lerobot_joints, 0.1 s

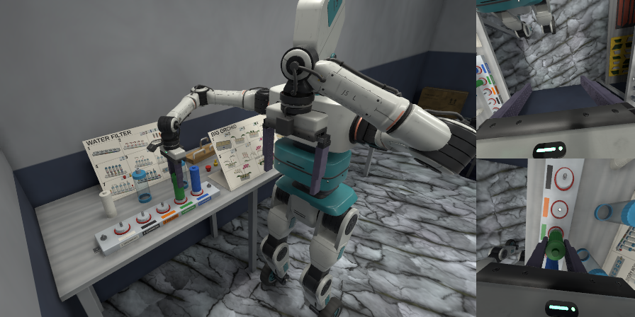R joints 92 67 -98 102 -90 84 35, 448 -364 928, 0 0 -100, 0 -100 0, 41. L joints 111 37 -74 98 112 -115 68, 406 170 1186, 0 0 -100, 0 100 0, 128. Torso joints 390. Base. Camera 834 471 1516, -58 -66 -48, -74 67 -2
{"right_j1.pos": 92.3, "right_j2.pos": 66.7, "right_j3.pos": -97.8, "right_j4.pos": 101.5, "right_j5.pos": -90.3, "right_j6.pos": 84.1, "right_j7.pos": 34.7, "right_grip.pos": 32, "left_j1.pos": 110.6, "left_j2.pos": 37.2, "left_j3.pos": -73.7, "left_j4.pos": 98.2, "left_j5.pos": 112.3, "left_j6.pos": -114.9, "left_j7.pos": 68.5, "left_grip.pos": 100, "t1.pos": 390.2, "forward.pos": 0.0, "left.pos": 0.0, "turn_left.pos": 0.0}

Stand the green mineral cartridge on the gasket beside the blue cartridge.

{"right_j1.pos": 91.5, "right_j2.pos": 66.5, "right_j3.pos": -98.0, "right_j4.pos": 101.3, "right_j5.pos": -90.8, "right_j6.pos": 83.3, "right_j7.pos": 34.7, "right_grip.pos": 24, "left_j1.pos": 110.6, "left_j2.pos": 37.2, "left_j3.pos": -73.7, "left_j4.pos": 98.2, "left_j5.pos": 112.3, "left_j6.pos": -114.9, "left_j7.pos": 68.5, "left_grip.pos": 100, "t1.pos": 390.2, "forward.pos": 0.0, "left.pos": 0.0, "turn_left.pos": 0.0}
